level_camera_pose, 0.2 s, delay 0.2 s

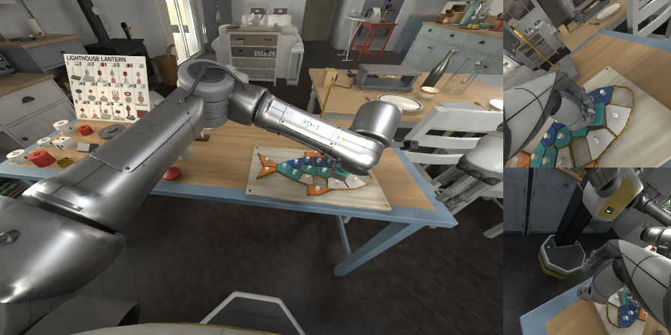R 480 333 233, 0 100 0, -87 0 -49, 35, tips 14 25 134, 26 76 136, 6 76 135, -11 44 71. L 302 390 391, 6 100 -5, -25 -3 -97, 0, tips 17 -40 134, 26 -61 135, 6 -51 133, -11 -47 60. Base. Head 7 45. Camera 441, 0 71 70, 100 0 0
R620583308500600500413500451035t500500500i500500500m500500500r500500500 L576598348506600495475497403000t500500500i500500500m500500500r500500500 B500500500 E500500

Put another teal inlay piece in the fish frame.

Ri500499500m500499501 L575600347506600495475497403000t498488496i497511496m500501499
